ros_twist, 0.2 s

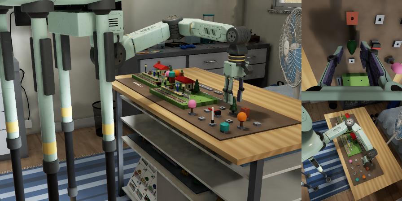R 535 -401 73, 0 0 -100, -95 32 0, 43. Base. Camera -673 -1133 478, 68 67 -29, 70 -71 0

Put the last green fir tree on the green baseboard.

twist: {linear: {x: 0.002, y: 0.000, z: -0.082}, angular: {x: 0.00, y: 0.00, z: 0.00}}
gripper: {position: 0.043}
cmd_vel: {linear: {x: 0.000, y: 0.000}, angular: {z: 0.00}}
